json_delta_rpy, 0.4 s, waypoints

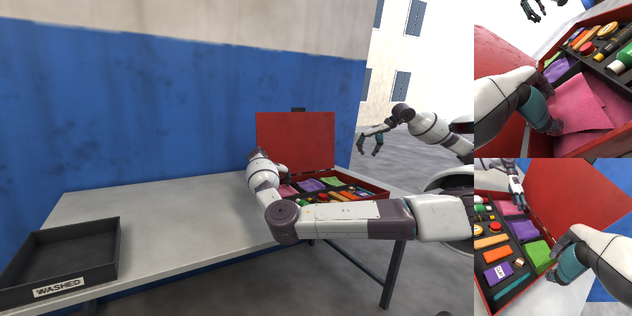R 674 -191 1065, 0 0 -100, 87 50 0, 31, tips 21 32 154, 30 84 154, 6 84 154. L 844 255 868, 17 -25 -95, 4 97 -24, 65, tips 21 -14 154, 30 -100 155, 6 -100 155. Base. Camera -117 974 1361, 87 -40 -28, -41 -91 2

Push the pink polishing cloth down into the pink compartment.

{"right": {"position": {"x": 0.2, "y": 0.1, "z": 0.0}, "rotation": {"roll": 0.0, "pitch": -0.4, "yaw": 0.6}, "thumb": {"thumb_x": 0.2, "thumb_y": 0.1, "thumb_z": 0.0}, "index": {"index_x": 0.1, "index_y": 1.2, "index_z": 0.1}, "middle": {"middle_x": 0.1, "middle_y": 0.2, "middle_z": 0.4}}, "left": {"position": {"x": -7.9, "y": -2.3, "z": -1.6}, "rotation": {"roll": -0.1, "pitch": 0.0, "yaw": 0.0}, "grip": 0.54, "thumb": {"thumb_x": -0.2, "thumb_y": -0.8, "thumb_z": 0.0}, "index": {"index_x": 0.0, "index_y": 0.3, "index_z": 0.0}, "middle": {"middle_x": 0.0, "middle_y": 0.3, "middle_z": 0.0}}, "base": {"forward": 0.1, "left": -0.2, "turn_left": 0.0}}
